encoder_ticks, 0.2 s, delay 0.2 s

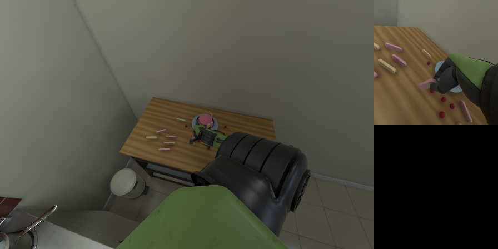R joints -29 40 117 -57 68, 353 -359 998, 11 6 -99, 80 -59 6, 2, tips 15 33 124, 16 56 126, 6 44 67, -10 41 60. Torso joints 944. Base. Camera 103 -50 1689, 42 -39 -82, -68 -73 0
1714,2497,3383,1403,2821,2,15,33,124,16,56,126,6,44,67,-10,41,60,944,0,0,2048

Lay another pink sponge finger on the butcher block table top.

1652,2374,3307,1681,2868,0,15,39,122,17,48,123,6,44,67,-10,41,60,944,0,0,2048
